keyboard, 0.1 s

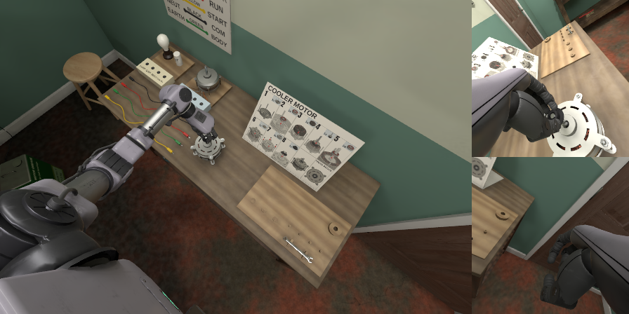R 385 753 -245, 0 100 0, 75 0 66, 8, tips 15 30 109, 22 63 109, 5 43 74, -11 40 66, -27 38 59. L -126 810 404, 3 100 -3, -91 4 42, 16, tips 15 -32 124, 22 -61 125, 5 -64 125, -12 -43 56, -28 -40 51. Base. Head 40 69. Camera 949, 0 93 36, 100 0 0

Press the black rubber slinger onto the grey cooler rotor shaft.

L> x15
